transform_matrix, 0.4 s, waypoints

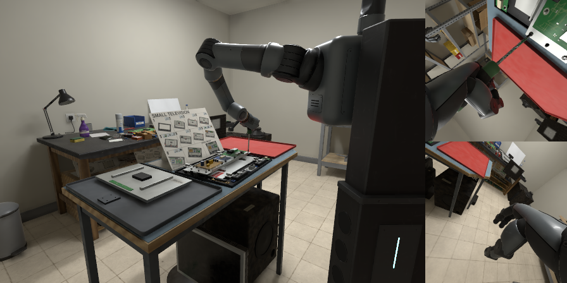R 469 -517 183, 0 0 -100, 84 54 0, 63, tips 16 7 123, 27 86 125, 6 86 125, -16 86 121. L 622 268 168, 97 6 -22, 3 92 38, 0, tips 23 -35 94, 25 -42 68, 6 -41 67, -13 -39 60. Base. Camera -683 453 370, 98 2 -22, 1 -100 -1
right matrix: -0.545 0.838 0.001 0.469 0.838 0.545 0.001 -0.517 0.001 0.001 -1.000 0.183; gripper: 0.063; thumb: 0.016 0.007 0.123; index: 0.027 0.086 0.125; middle: 0.006 0.086 0.125; ring: -0.016 0.086 0.121
left matrix: -0.225 0.030 0.974 0.622 0.377 0.924 0.059 0.268 -0.899 0.380 -0.219 0.168; gripper: 0.000; thumb: 0.023 -0.035 0.094; index: 0.025 -0.042 0.068; middle: 0.006 -0.041 0.067; ring: -0.013 -0.039 0.060
base: 0.000 0.000 0.000

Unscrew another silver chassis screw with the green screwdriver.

right matrix: -0.540 0.841 0.004 0.469 0.841 0.540 0.000 -0.516 -0.002 0.003 -1.000 0.183; gripper: 0.062; thumb: 0.017 0.008 0.123; index: 0.027 0.085 0.125; middle: 0.006 0.087 0.125
left matrix: -0.313 -0.227 0.922 0.617 0.294 0.900 0.321 0.288 -0.903 0.372 -0.215 0.168; thumb: 0.023 -0.036 0.094; index: 0.024 -0.041 0.066; middle: 0.006 -0.041 0.062; ring: -0.013 -0.038 0.059
